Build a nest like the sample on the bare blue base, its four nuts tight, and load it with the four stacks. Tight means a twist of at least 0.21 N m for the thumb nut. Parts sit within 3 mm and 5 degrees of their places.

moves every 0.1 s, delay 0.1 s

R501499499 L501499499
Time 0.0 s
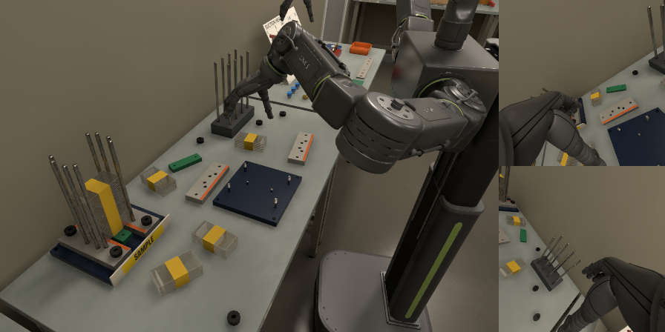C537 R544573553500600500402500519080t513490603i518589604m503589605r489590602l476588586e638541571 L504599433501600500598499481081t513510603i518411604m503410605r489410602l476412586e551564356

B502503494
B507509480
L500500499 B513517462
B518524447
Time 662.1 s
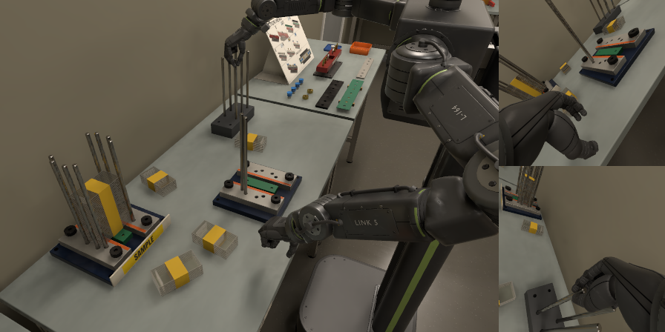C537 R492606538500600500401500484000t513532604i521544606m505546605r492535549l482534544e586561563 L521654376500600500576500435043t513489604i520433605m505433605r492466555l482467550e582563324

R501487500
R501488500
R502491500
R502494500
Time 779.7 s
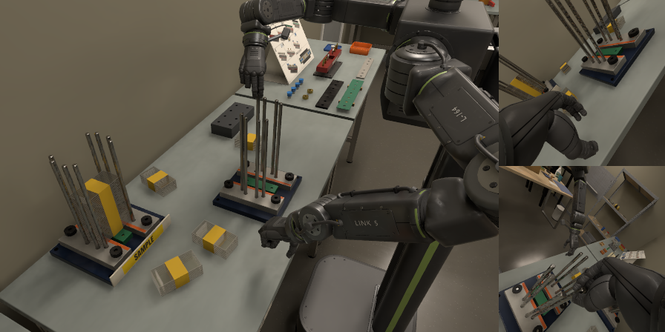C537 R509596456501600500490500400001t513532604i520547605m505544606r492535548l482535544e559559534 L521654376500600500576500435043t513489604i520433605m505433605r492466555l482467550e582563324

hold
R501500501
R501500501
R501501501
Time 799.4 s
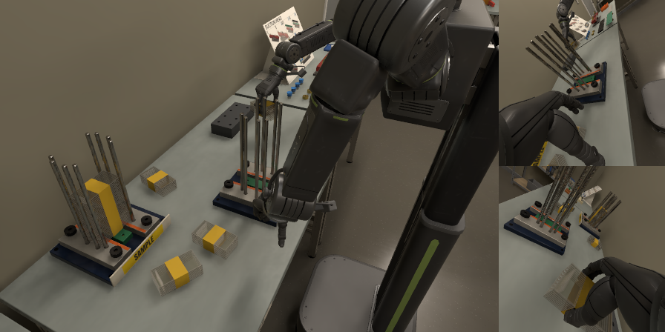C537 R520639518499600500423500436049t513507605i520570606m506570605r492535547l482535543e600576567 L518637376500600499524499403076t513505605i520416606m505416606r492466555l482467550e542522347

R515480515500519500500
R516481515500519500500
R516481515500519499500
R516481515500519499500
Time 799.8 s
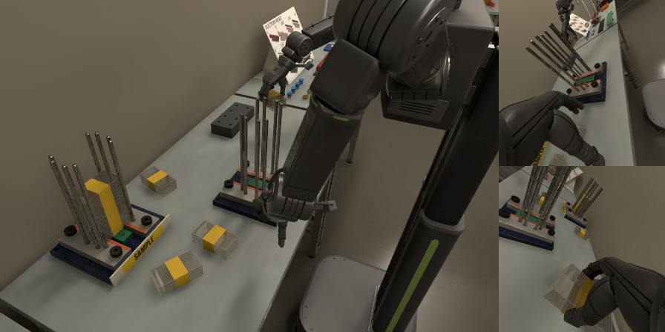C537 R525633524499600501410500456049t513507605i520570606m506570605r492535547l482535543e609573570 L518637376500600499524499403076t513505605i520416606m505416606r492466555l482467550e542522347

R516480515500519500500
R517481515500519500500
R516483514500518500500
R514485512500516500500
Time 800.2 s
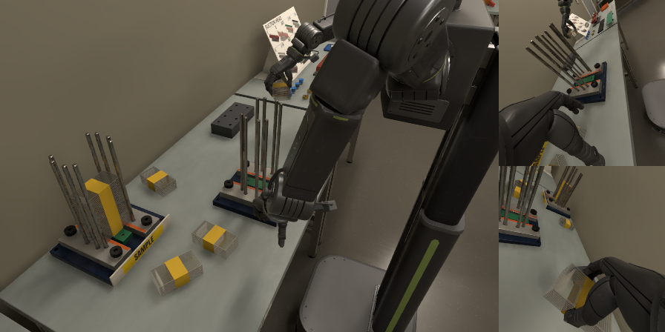C537 R531626529499600501403500477049t513507605i520570606m506570605r492535547l482535543e617571572 L518637376500600499524499403076t513505605i520416606m505416606r492466555l482467550e542522347

R511488509500512500500
R508491507500509500500
R506494505
R503496502500503500500
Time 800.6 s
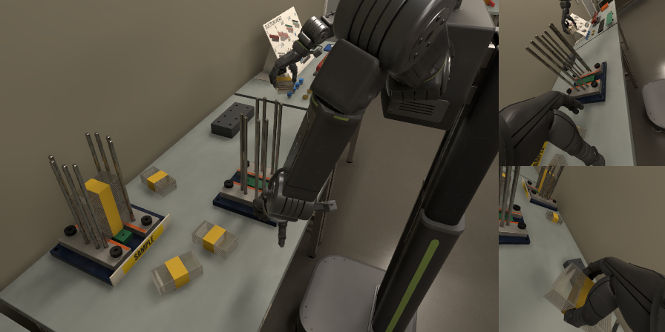C537 R534622532500600501400500492049t513507605i520570606m506570605r492535547l482535543e622569573 L518637376500600499524499403076t513505605i520416606m505416606r492466555l482467550e542522347

R502498501
hold
hold
B503500500
B512500500
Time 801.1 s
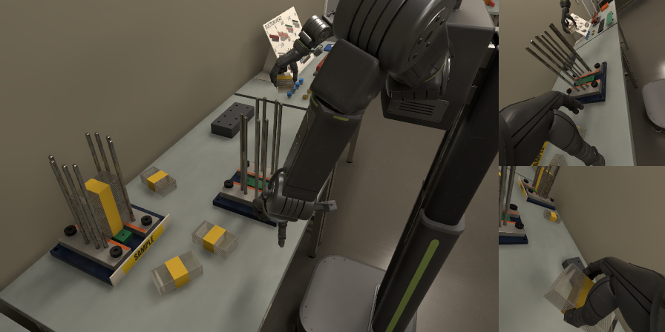C537 R534622533500600501400500493049t513507605i520570606m506570605r492535547l482535543e623569573 L518637376500600499524499403076t513505605i520416606m505416606r492466555l482467550e542522347

B524500500
B536500500
B545500500
B551500500
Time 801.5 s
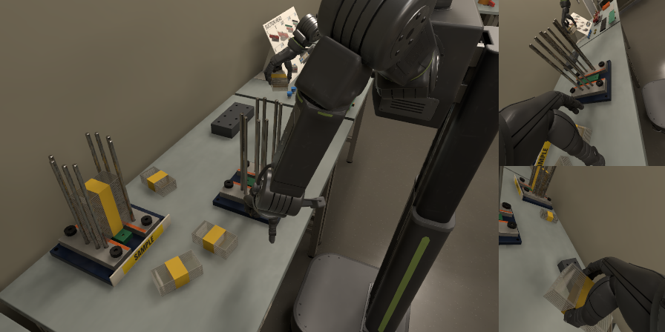C537 R528621536499600501400499493049t513507605i520570606m506570605r492535547l482535543e614569576 L511636379499600499524500403076t513505605i520416606m505416606r492466555l482467550e533522350

B552500500
B550500501
B544500501
B535500500
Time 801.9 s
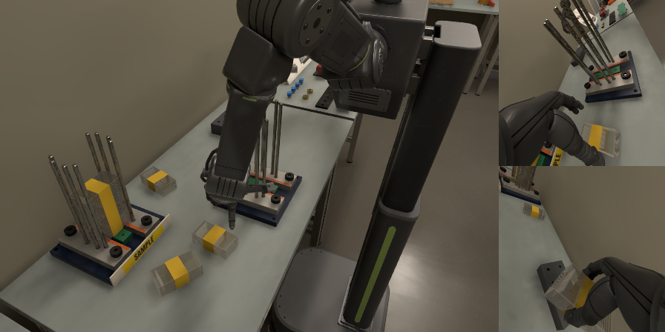C537 R506622546500600500400500493049t513507605i520570606m506570605r492535547l482535543e595569585 L489637389500600499524499403076t513505605i520416606m505416606r492466555l482467550e514522359

B523500500
B511500500
hold
hold
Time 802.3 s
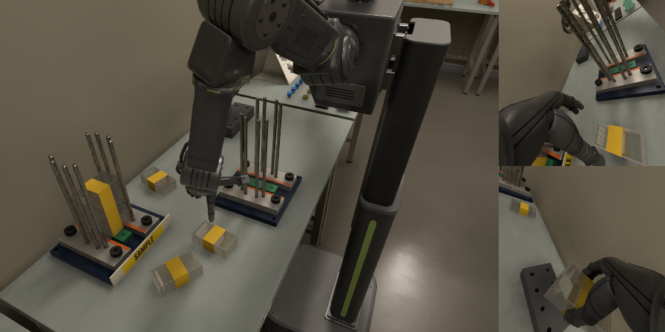C537 R496622550500600500400500493049t513507605i520570606m506570605r492535547l482535543e585569590 L480637394500600499524499403076t513505605i520416606m505416606r492466555l482467550e505522364

hold
hold
hold
Le504502496
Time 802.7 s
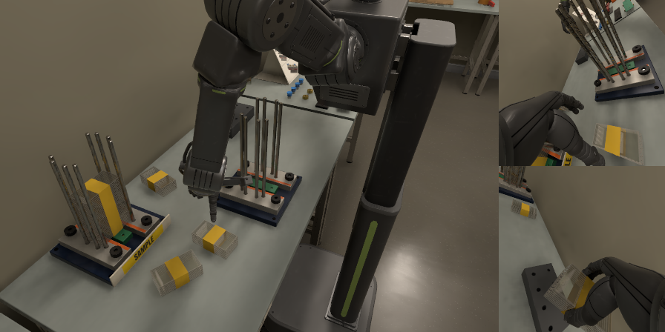C537 R497621550499600501400499493049t513507605i520570606m506570605r492535547l482535543e585569590 L481636393499600499524499403076t513505605i520416606m505416606r492466555l482467550e504522364

Le512505489
Le518508483
Le520510481
Le520511481
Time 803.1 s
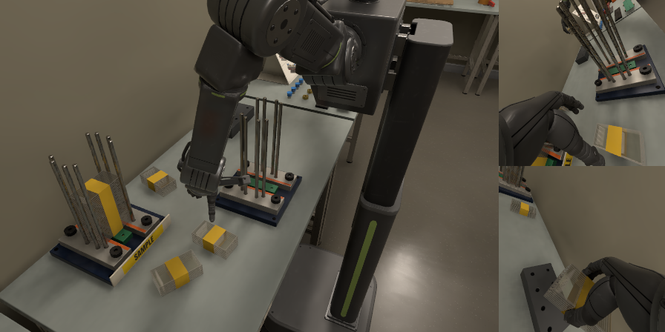C537 R497622550500600501400500493049t513507605i520570606m506570605r492535547l482535543e585569590 L481636393500600499524499403076t513505605i520416606m505416606r492466555l482467550e508523361

Le519512483
Le519512484
Le518512486
Le517513486
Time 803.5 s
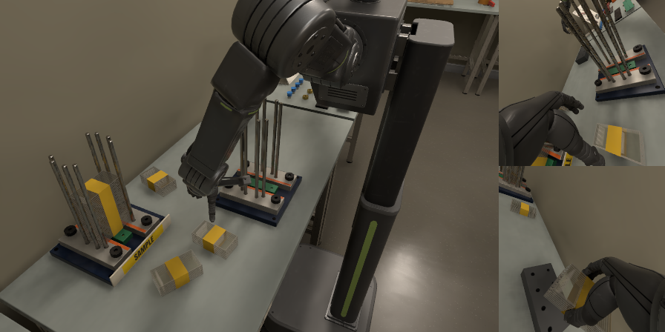C537 R497622550500600501400500493049t513507605i520570606m506570605r492535547l482535543e585569590 L481637393500600499524499403076t513505605i520416606m505416606r492466555l482467550e514527355

Le517513487
Le517514487
Le517515488
Le517516489
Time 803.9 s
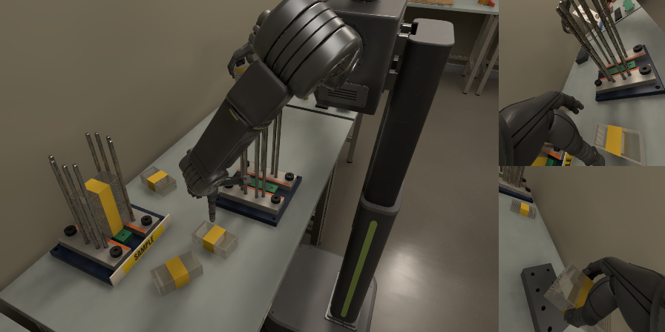C537 R497622550500600501400500493049t513507605i520570606m506570605r492535547l482535543e585569590 L481636393500600499524499403076t513505605i520416606m505416606r492466555l482467550e521532350

Le518517489
Le519519489
Le519520490
Le519522490
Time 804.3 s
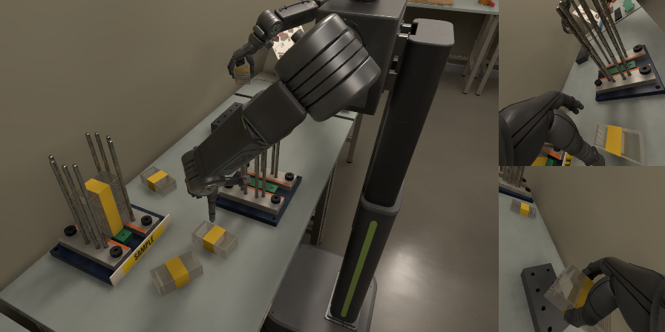C537 R497622550500600501400500493049t513507605i520570606m506570605r492535547l482535543e585569590 L480636393500600499524499403076t513505605i520416606m505416606r492466555l482467550e527538346

Le519524491
L501499501e517524492
L499500505500502500500e507518495
L497501511500504500500e495512499
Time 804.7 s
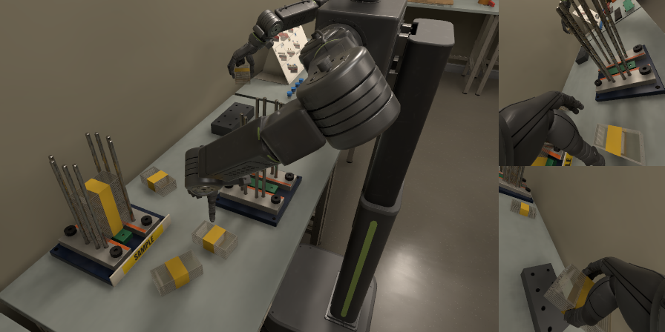C537 R497622550500600501400500493049t513507605i520570606m506570605r492535547l482535543e585569590 L481636393500600499524499403076t513505605i520416606m505416606r492466555l482467550e534546343

L492502519500507500500e481510502
L489502526500509500500e475512503
L486502532500511500500
Ri500490499m499488497r499501500 L485502535500512500500
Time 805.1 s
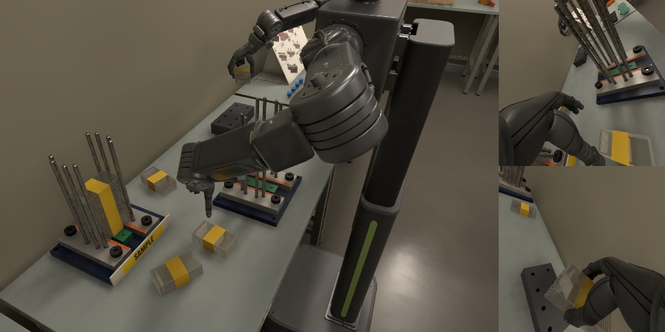C537 R497622550500600501400500493049t513507605i520570606m506570605r492535547l482535543e585569590 L478637399500600499517499401076t513505605i520416606m505416606r492466555l482467550e529550343

L484503536500513500500
L483503536500513500500
L484503537500513501500
L484503537500512501500
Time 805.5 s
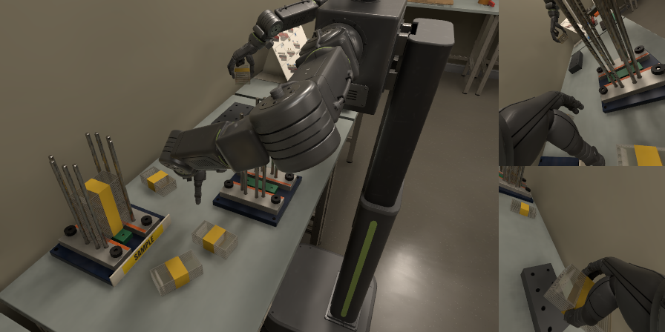C537 R497622550500600501400500493049t513507605i520570605m505570605r491536547l482535543e585569590 L471639412500600499500499400076t513505605i520416606m505416606r492466555l482467550e514558347

L484503537501513500500
L483503537501513500500
L481504535500513500500
L480506534500513501500
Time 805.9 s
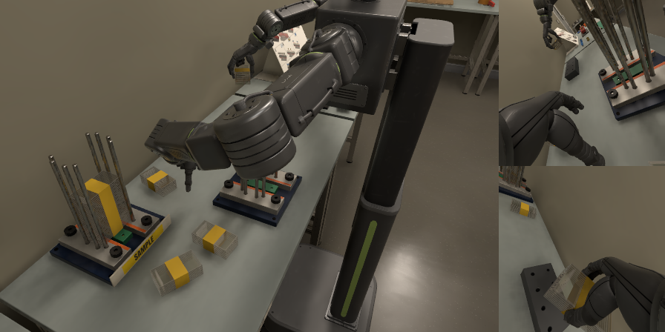C537 R497622550500600501400500493049t513507605i520570605m505570605r491536547l482535543e585569590 L466640424500600499486499401076t513505605i520416606m505416606r492466555l482467550e505564352

L479509532500514501500
L478511531500514501500
L477513529500514501500
L475514528500515501500
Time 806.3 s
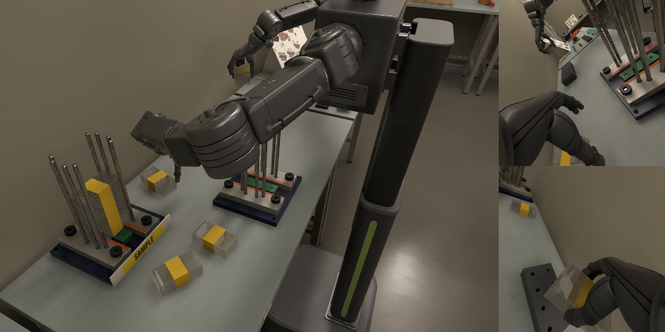C537 R497622550500600501400500493049t513507605i520570605m505570605r491536547l482535543e585569590 L458643435500600499470499405076t513505605i520416606m505416606r492466555l482467550e493572362

L475515527500515501500
L475514526500515500500
L477514525500514500500
L480512523500513501500
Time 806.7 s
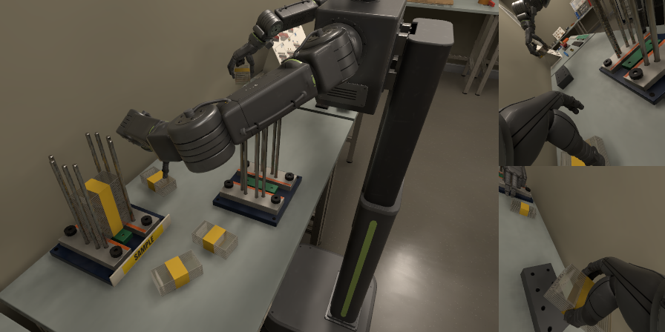C537 R497622550500600501400500493049t513507605i520570605m505570605r491536547l482535543e585569590 L449648444500600499454499411076t513505605i520416606m505416606r492466555l482467550e483579375

L485509519500510501500
L490505514500507501500
L495502507
hold
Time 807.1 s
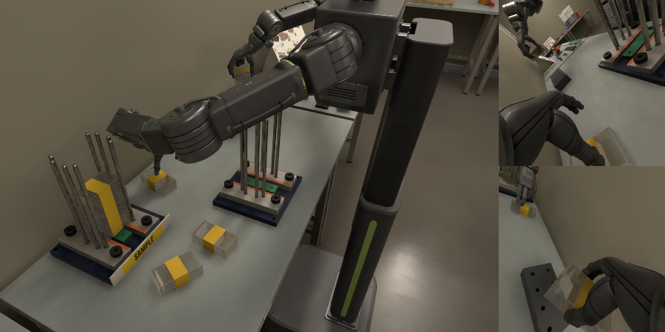C537 R497622550500600501400500493049t513507605i520570605m505570605r491536547l482535543e585569590 L443652452500600499442500418076t513505605i520416606m505416606r492466555l482467550e477583387

hold
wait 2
L501500500
Re499505500 Le499504500
L500500499
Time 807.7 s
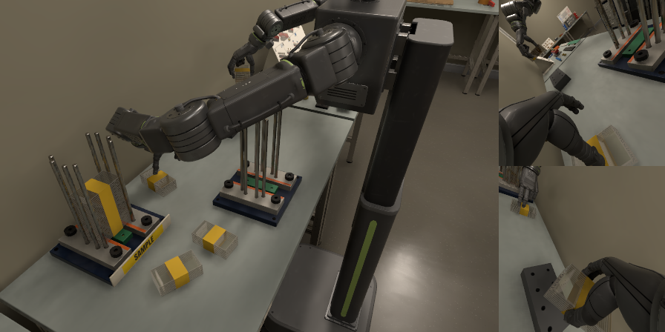C537 R497622550500600501400500493049t513507605i520570605m505570605r491536547l482535543e585569590 L442652452500600499441499419076t513505605i520416606m505416606r492466555l482467550e477583388

L498501498500501500500
L495504496
L491508495500502500500
L489510493500502500500
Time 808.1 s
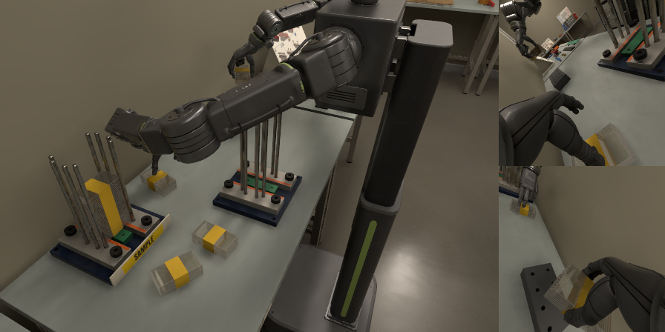C537 R497622550500600501400500493049t513507605i520570605m505570605r491536547l482535543e585570590 L441653452500600499441499419076t513505605i520416606m505416606r492466555l482467550e477584388

L489511493500503500500
L491512493500503501500
L494514495
L496515496
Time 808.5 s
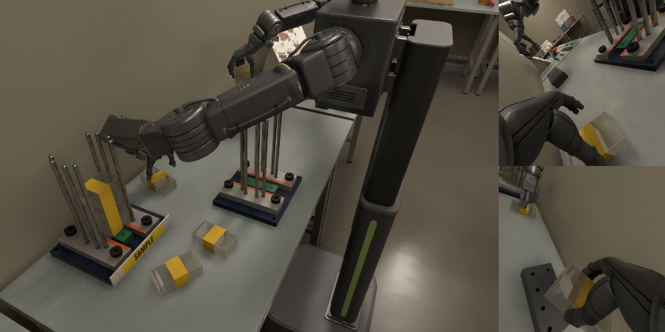C537 R497622550500600501400500493049t513507605i520570605m505570605r491536547l482535543e585570590 L437657450500600500438500421076t513505605i520416606m505416606r492466555l482467550e476587393

L498516498
L500517499
L501517500
L501514500
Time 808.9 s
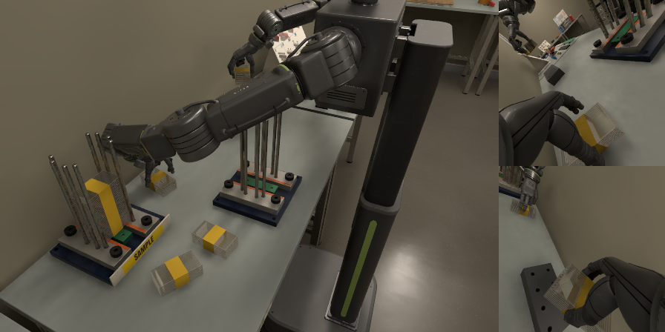C537 R497622550500600501400500493049t513507605i520570605m505570605r491536547l482535543e585570590 L436663449500600500438499422076t513505605i520416606m505416606r492466555l482467550e476589396

L501510500
hold
L501502500
L501500499
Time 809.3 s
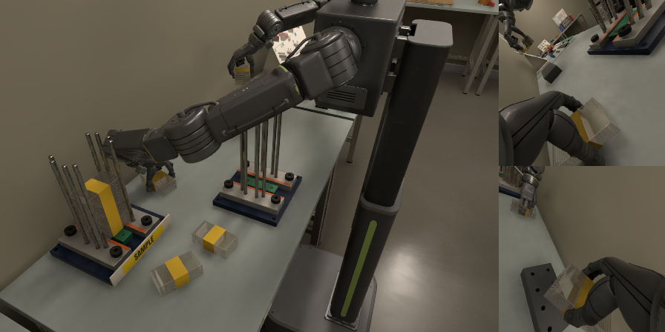C537 R497622550500600501400500493049t513507605i520570605m505570605r491536547l482535543e585570590 L436667449499600500438499422076t513505605i520416606m505416606r492466555l482467550e476592398

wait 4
L501499499
hold
hold
L501499499t500501500
Lt500496500i500504500m500504500
hold
Lm500504500
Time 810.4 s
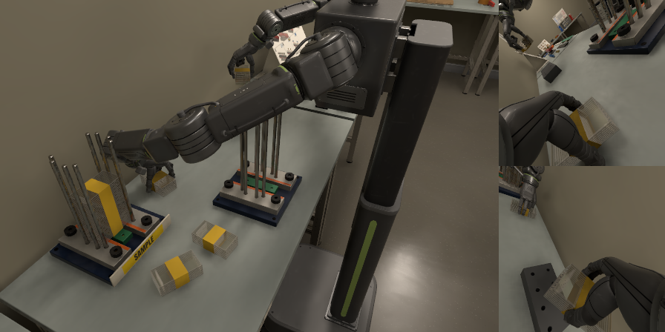C537 R497622550500600501400500493049t513507605i520570605m505570605r491536547l482535543e585570590 L435667449499600499438499422075t513505605i520417606m505417606r492466555l482467550e476592398

Lt500497500i500503500m500505500
Lt500497500i500503500
Li500503500m500505500
Lt500497500i500503500m500505500
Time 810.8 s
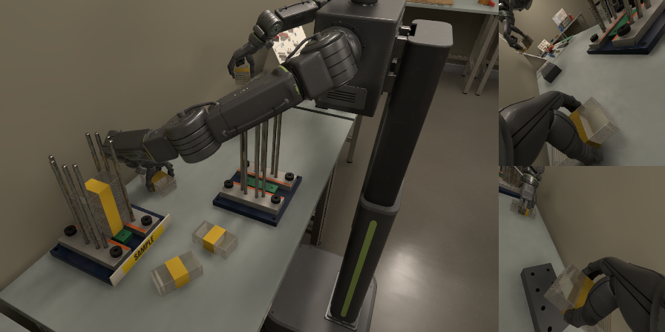C537 R497622550500600501400500493049t513507605i520570605m505570605r491536547l482535543e585570590 L435667449499600499438499422064t513500605i520422606m505423606r492466555l482467550e476592398

Li500503500m500505500
Lt500497500i500503500m500505500
Li500503500m500505500
Lt500498500i500503500m500505500
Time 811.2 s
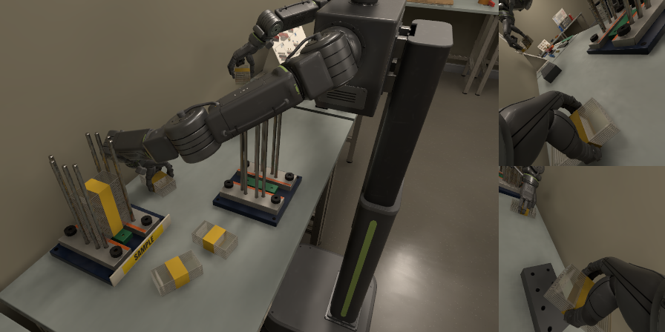C537 R497622550500600501400500493049t513507605i520570605m505570605r491536547l482535543e585570590 L435667449499600499438499422057t513497605i520426606m505429606r492466555l482467550e476592398

Lt500502500i500503500m500500499
Li500503500
Li500504500
Lt500502499
Li500504500
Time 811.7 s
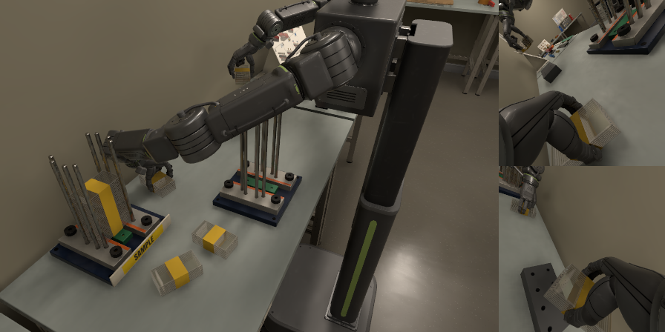C537 R497622550500600501400500493049t513507605i520570605m505570605r491536547l482535543e585570590 L435667449499600499438499422055t513498605i520431606m505430605r492466555l482467550e476592398

Li500505500
Lt500501500
Lt500496501i500501500
Lt500487501i499503499m500504500r500500499
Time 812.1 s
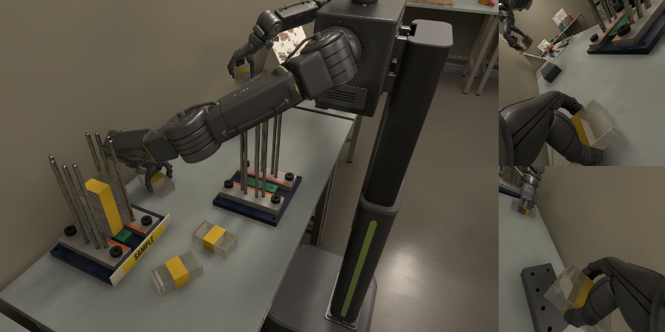C537 R497622550500600501400500493049t513507605i520570605m505570605r491536547l482535543e585570590 L435667449499600499438499422055t513500604i520435606m505430605r492466555l482467550e476592398

L502498500t501478499i499507498m500508499r500500497l501500498
L502496500t501476498i499512498m500510498
L503493501t501479498i499514498
L504489503t501479498i499515498m500510498r500500498l500500498
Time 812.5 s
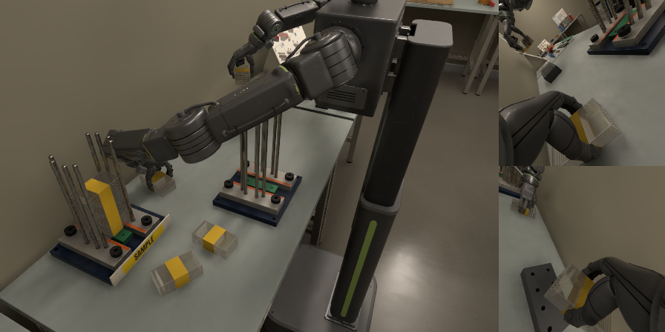C537 R497622550500600501400500493049t513507605i520570605m505570605r491536547l482535543e585570590 L436666449499600499438499422050t513495605i520433605m506432605r492466553l483467548e476591398

L504484504r500500498
L504480505t502479498r500500498l500500498
Ri498489499 L505477504500499500500
L508476503500498500500t502478498r500500498l500499498
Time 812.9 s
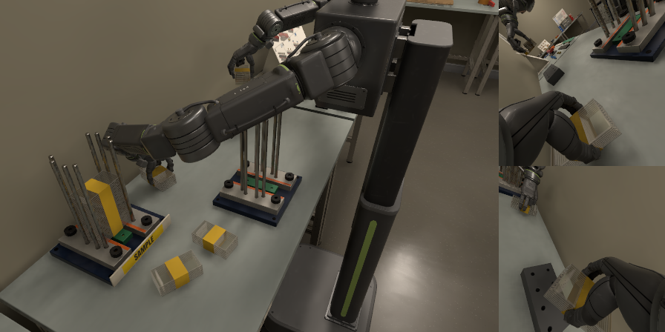C537 R497622550500600501400500493049t513507605i520570605m505570605r491536547l482535543e585570590 L437661450499600499438499422050t512496605i521434605m506433605r492466551l482467546e476589395

L512473502500495499500
L516470501501493499500
L519468498501490500500m499508499r500499498l500499498
L520468495500488500500
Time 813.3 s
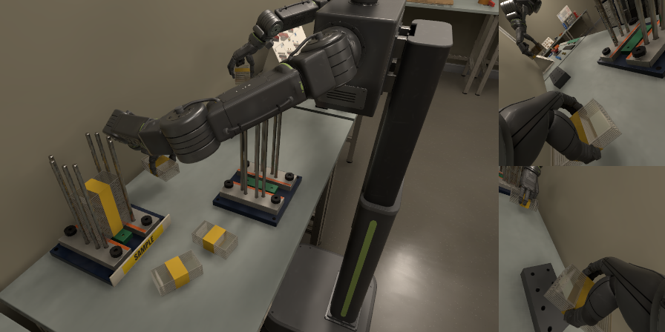C537 R497622550500600500400500493049t513507605i519570605m505569605r491536547l482535543e585570590 L440652451499600499443499418050t512496605i521434605m506433605r492466549l482466544e477585389

L520470492500486500500
L519473490500485499500
L518477487501484499500t503478498r499499500
L517481485501483499500
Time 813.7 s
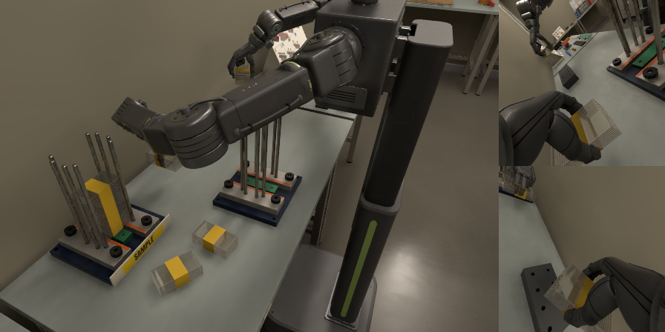C537 R497622550500600501400500493049t513507605i519570605m505569605r491536547l482535543e585570590 L447642449499600499457498410050t512496605i521434605m505433605r492465547l482465543e481579377

L517483483501483499500
Rt500522497i500489499m501489498 L517484483500484499500
L515485483500485500500
L513487486500487500500
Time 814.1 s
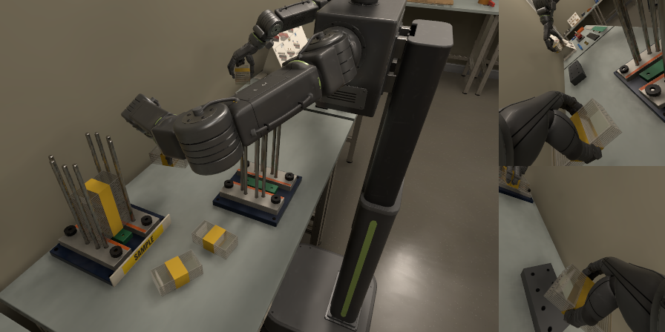C537 R497622550500600501400500493049t512507605i520570605m506570605r491536547l482535543e585570590 L452636443500600499476499403050t514496605i521434605m505433605r491465547l482465543e488574366

L510489489500489500500
L508491492500492499500
L505494495
L503497497500498500500
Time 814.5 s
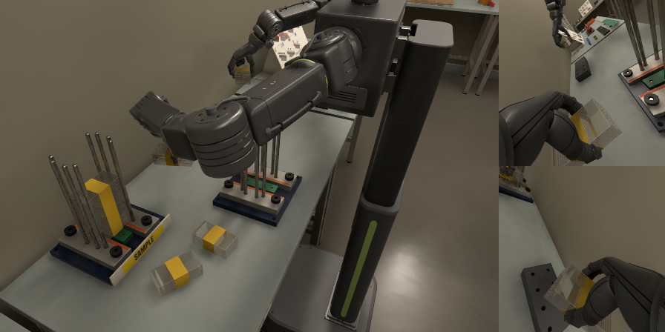C537 R497622550500600501400500493049t512507605i520569605m506570605r491536547l482535543e585570590 L456633439500600499489499401050t514496605i521434605m505433605r491465547l482465543e494570360

hold
hold
hold
Lt500478498m500508498r500499499 B499500500
B494503500
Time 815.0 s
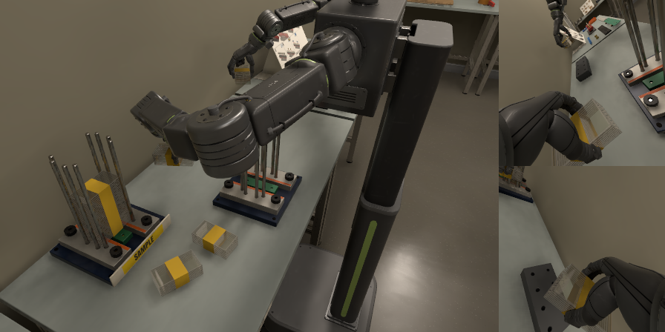C537 R497622550500600501400500493049t512507605i520569605m506570605r491536547l482535543e585570590 L456632439500600499490499401050t514496605i521434605m505433605r491465547l482465543e495569359

B485508500
Rt502522497m499488497 B474514500
B464520500
B456524500
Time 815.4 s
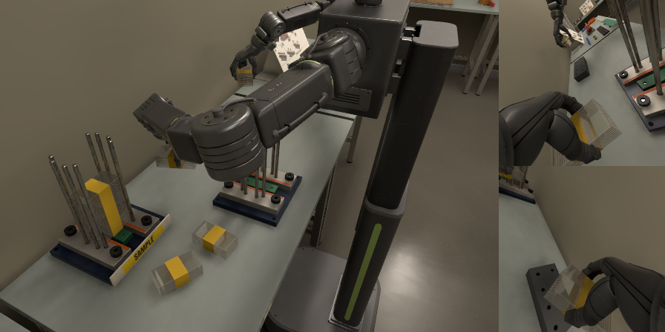C537 R502622544500600500400500493049t512507605i520569605m506570605r491536547l482535543e592570581 L461633433500600499490499401050t513496605i521434605m506433605r491464547l482465543e502569350

B449528501
B445530501
B442532500
B441532500
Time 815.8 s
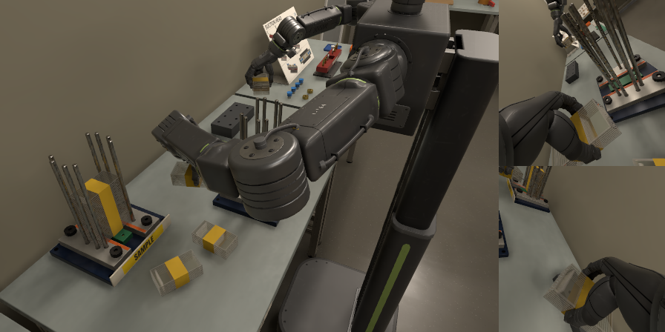C537 R515622525500600501400500493049t512507605i520569605m506570605r491536547l482535543e603570566 L474632414500600499490499401050t513496605i521434605m506433605r491464547l482465543e513569335

B441532501
B445530501
Lt502478498i498513498 B450527500
B456523500
